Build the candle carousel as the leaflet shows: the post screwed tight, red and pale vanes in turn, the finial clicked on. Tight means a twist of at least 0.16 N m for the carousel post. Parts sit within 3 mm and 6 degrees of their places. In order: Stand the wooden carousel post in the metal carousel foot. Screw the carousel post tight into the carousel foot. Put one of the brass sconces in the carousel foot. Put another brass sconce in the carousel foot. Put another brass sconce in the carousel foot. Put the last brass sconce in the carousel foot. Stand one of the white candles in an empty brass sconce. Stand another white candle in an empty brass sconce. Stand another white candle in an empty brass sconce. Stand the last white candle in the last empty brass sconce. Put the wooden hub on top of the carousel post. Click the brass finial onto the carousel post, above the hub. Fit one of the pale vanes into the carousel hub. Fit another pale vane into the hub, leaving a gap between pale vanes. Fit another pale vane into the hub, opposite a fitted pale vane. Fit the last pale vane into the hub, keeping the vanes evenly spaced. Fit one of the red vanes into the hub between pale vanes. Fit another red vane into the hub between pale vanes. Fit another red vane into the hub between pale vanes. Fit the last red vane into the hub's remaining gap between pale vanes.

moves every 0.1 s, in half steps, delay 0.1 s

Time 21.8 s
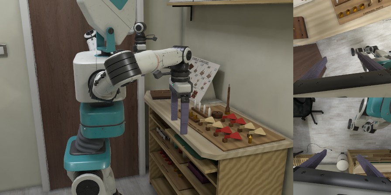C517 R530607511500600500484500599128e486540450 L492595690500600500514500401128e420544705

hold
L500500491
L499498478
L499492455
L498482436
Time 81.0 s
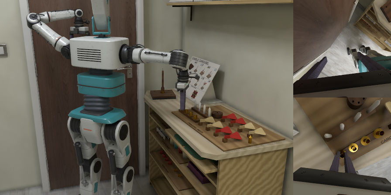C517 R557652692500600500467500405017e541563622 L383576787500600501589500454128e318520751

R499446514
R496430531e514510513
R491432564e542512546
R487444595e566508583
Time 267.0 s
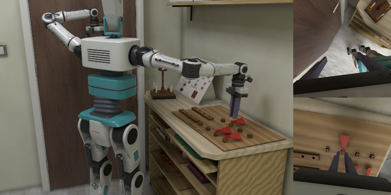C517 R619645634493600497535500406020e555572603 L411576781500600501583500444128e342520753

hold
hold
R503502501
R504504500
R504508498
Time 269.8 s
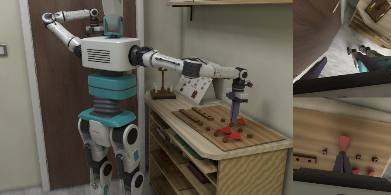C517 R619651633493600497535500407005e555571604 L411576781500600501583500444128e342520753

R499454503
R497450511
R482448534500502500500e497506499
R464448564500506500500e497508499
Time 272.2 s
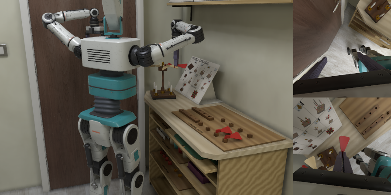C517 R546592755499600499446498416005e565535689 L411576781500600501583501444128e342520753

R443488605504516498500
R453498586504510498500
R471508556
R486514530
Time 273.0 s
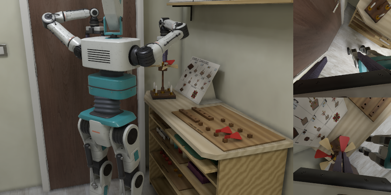C517 R533592778500600500437500422005e552535708 L411576781500600501583500444128e342520753

R505500504
R509502509
R512508514
R513512516499502498500
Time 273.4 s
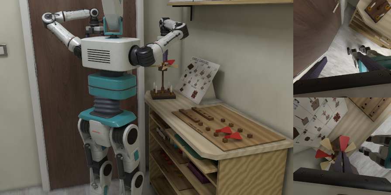C517 R534592780500600500437500422005e551536709 L411576781500600501583500444128e342520753

R513520516
R512526514
R506524508
R502516504
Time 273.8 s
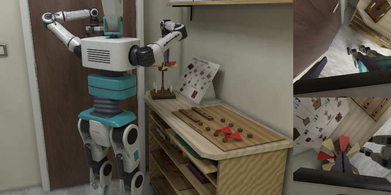C517 R536596783500600499436500423005e550538711 L411576781500600501583500444128e342520753

R501508502
hold
hold
hold
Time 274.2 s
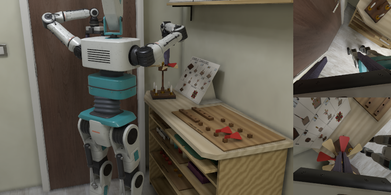C517 R536598783500600500436500423005e550539711 L411576781500600501583500444128e342520753

hold
R502502499501500502500
R502508499
R502512499
R500510500
R500508500
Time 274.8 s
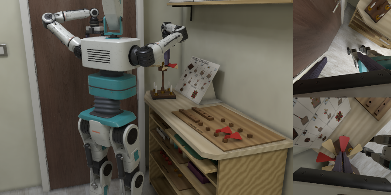C517 R537600783500600500436500423005e551540711 L411576780500600501583500444128e342520753

hold
hold
hold
R502506499
R502510499
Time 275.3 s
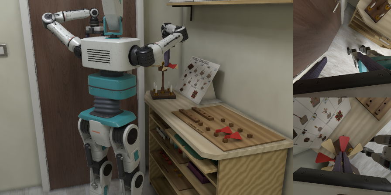C517 R536601783499600500436500423005e552540711 L411576781500600501583500444128e342520753

R502508499
R502506499
hold
hold
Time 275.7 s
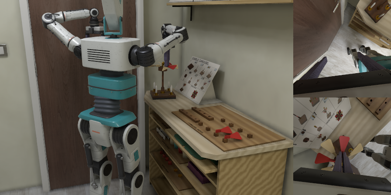C517 R536603783499600500436500423005e552541711 L411576781500600501583500444128e342520753

hold
R502500499499500498514
R502500499499500498505
hold
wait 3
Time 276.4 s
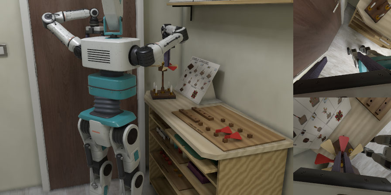C517 R537603783500600500436500423009e552541711 L411576781500600501583500444128e342520753

hold
hold
R500486500
R500470500
R501456497
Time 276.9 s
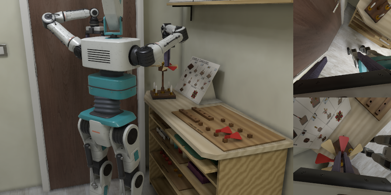C517 R537601783500600500436500423009e552540711 L411576781500600501583500444128e342520753

R502450490500500500511
R508456464
R517468434500498500500
R525490403501492502500
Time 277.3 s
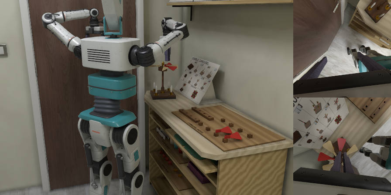C517 R538591778500600500436500423011e552536708 L411576781500600501583500444128e342520753

R530512382499488503500
R533530374496482502500e565514384
R535540373496478502500e555522382
R534548376497476504500
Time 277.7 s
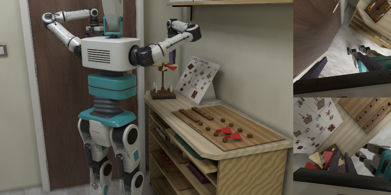C517 R545594752500600500445500416020e567536686 L411576780500600500583500444128e342520753

R537554378497476504500
R537554378496476502500
R536552379496476502500
R533552378496476502500
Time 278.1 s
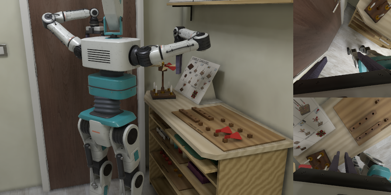C517 R553605726498600500461499408020e575545659 L411576781500600500583500444128e342520753

R534552380499476503500
R537552381499476503500
R538550380496476502500
R539546377498478501500
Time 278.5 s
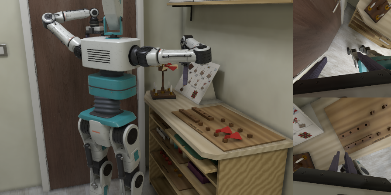C517 R562617700496600500479499402020e572559630 L411576780500600500583500444128e342520753

R538544376498478501500
R535540378498476501500e417556404
R532538381498476501500
R533536378499476503500e408520424
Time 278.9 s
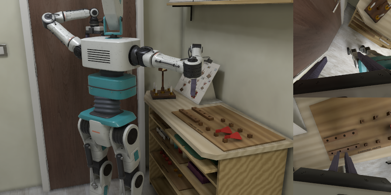C517 R570626673495600499496499400020e556571605 L411576780500600501583500444128e342520753

R536532372498476501500e408490433
R537528369498478501500e413492447
R538526371500478500500e423502462
R540528375500476500500e436504473
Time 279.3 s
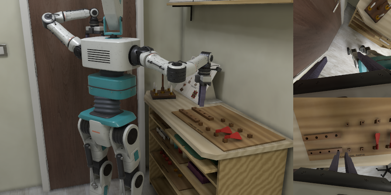C517 R578633645493600498514499401020e536573590 L411576780500600501583500444128e342520753

R539528377498476501500e455502483
R537528381498478501500e467500488
R534530385500482500500e476500493
R531526400500488500500e486500496
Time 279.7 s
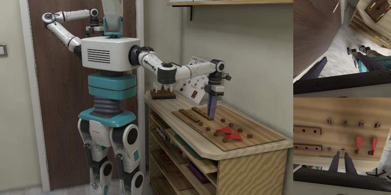C517 R586639618492600498530500405020e524574585 L411576781500600501583500444128e342520753

R526522421500492500500e497500499
R518520448e498502501
R511516469497498499500
R507510487
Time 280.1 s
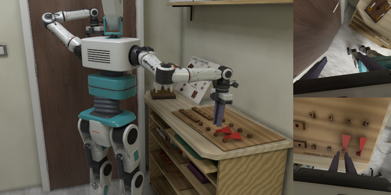C517 R591644603492600498535501406020e522574584 L411575780500600501583500444128e342520753

hold
R501500502
hold
hold
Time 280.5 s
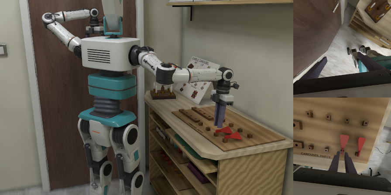C517 R591645602492600497535500406020e523574584 L411576781500600501583500444128e342520753

hold
R501506502
R503514501
R503520501
R503522501502500499500
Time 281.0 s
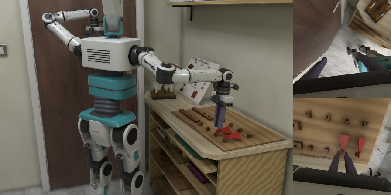C517 R591648602492600497535500406020e523574585 L411576781500600501583500444128e342520753

R502520499
R497516499
R498510501
hold
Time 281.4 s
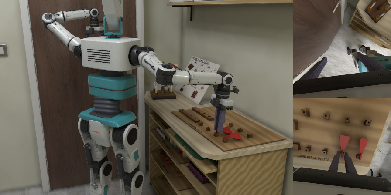C517 R591651602493600498535500406020e523575585 L411576780500600501583500444128e342520753

R500502500
R500500500500500500480
hold
R500500500
hold
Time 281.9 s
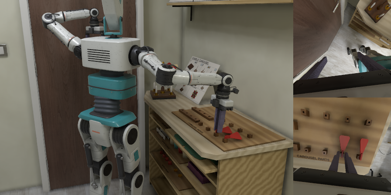C517 R591651602493600498535500406005e523575585 L411576781500600501583500444128e342520753

hold
hold
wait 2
R502486499e500502500
R502470499e500498500
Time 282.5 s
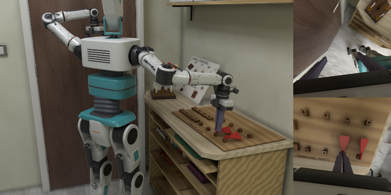C517 R591651602493600498535500406005e523575585 L411576781500600501583500444128e342520753

R501456502e499490498
R498452508e502488499
R489458531501498502500e500492500
R479466559501494502500e500494500
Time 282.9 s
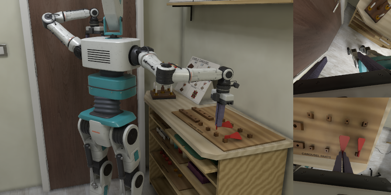C517 R591643603493600498535500406005e523574584 L411576780500600501583500444128e342520753

R468468589500478500500e505492502
R461468609501462502500e514472501
R455470616502448504500e526468507
R455472616504440503500e535484511
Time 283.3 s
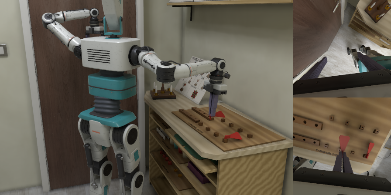C517 R584634624493600496554500416005e526569585 L411576781500600501583500444128e342520753

R456474618504438503500e549496519
R456474623504438503500e568496530
R457470624504438503500e578496540
R455466621504438503500e585498550
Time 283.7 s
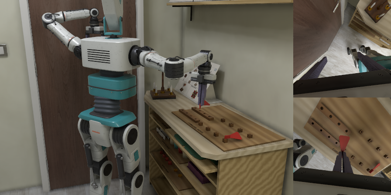C517 R575629647495600494583501445005e535567589 L411576780500600501583500444128e342520753

R457464620505438502500e590492563
R456468618505438502500e593490577
R456466618505438502500
R456466618505440502500 L500500500
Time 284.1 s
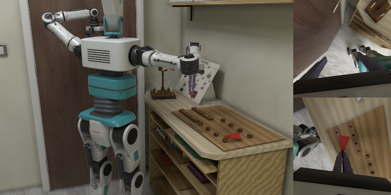C517 R565622674497600494599503489005e555566603 L411576780500600501583500444128e342520753

R458466617505440502500
R458466617505438502500e565472626
R456464618505438502500e550466629
R455460616506440499500
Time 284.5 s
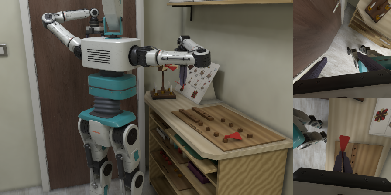C517 R554614699498600496593503536005e572561629 L411576780500600501583501444128e342520753

R455458616506442499500
R456458618506448499500
R455460621504466500500
R455460624504484500500e480464628
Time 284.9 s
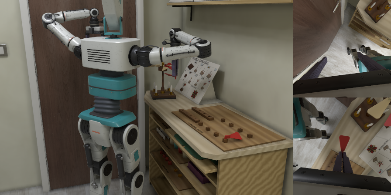C517 R543604728500600499567501574005e576552667 L411576780500600501583501444128e342520753

R453460625e466462624
R455458624
R456460623
R456462623e431464605
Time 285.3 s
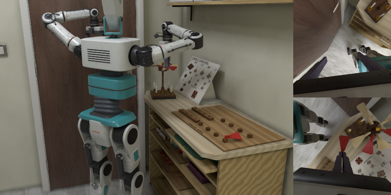C517 R533596752500600499563501577005e569546688 L411576780500600501583501444128e342520753

R456466623e421464598
R458472617e413474592
R463490601
R472510580
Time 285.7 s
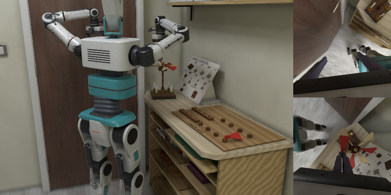C517 R522588778500600499563501577005e551539711 L411576780500600501583501444128e342520753

R486520550
R496522527
R501514511
hold
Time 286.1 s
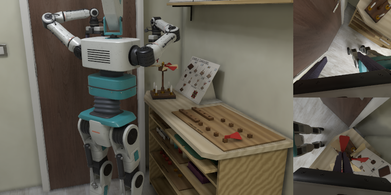C517 R518592791500600500564500577005e541541720 L411576780500600501583500444128e342520753

R503500501500500500500
hold
hold
R505502504
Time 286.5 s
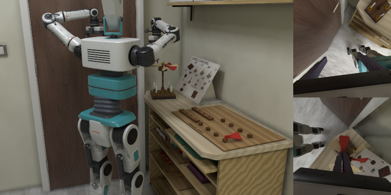C517 R518592791500600500564500577005e541541720 L411576780500600501583500444128e342520753

R507502510
R512506514
R518512517
R518520517
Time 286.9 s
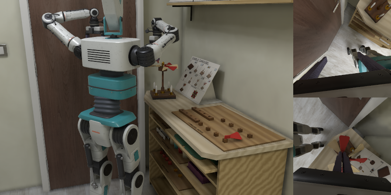C517 R519593793500600500564500577005e539542721 L411576780500600501583500444128e342520753

R514526513
R509522509
R506514503
hold
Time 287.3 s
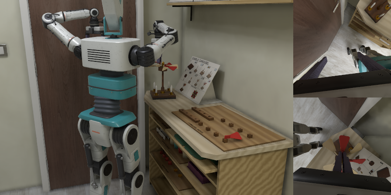C517 R523597796500600500564500577005e538544723 L411576781500600501583500444128e342520753

R500502500
hold
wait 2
R499504503
R499508503
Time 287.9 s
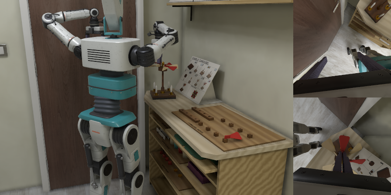C517 R523598796500600500564500577005e539545723 L411576780500600501583500444128e342520753

R500512500
R500510500
R500506500
R500502500
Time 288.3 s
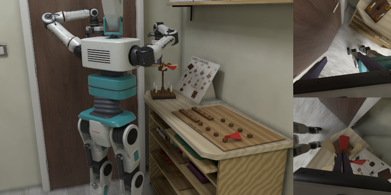C517 R523600796500600500564500577005e539546723 L411576780500600501583500444128e342520753

hold
hold
R500506500
R500512500
R500512500
